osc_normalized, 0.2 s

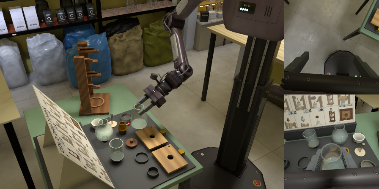R 434 -318 159, 79 -35 -51, -41 -91 0, 45. L 254 199 255, 34 -1 -94, 0 -100 1, 110. Base. Camera 1144 289 866, -64 -53 -56, -63 77 0

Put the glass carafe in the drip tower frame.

[-0.156, -0.225, -0.002, -0.006, -0.007, -0.095, 0.29, 0.000, -0.002, 0.000, 0.000, 0.000, 0.000, -1.00, 0.000, 0.000, 0.000]
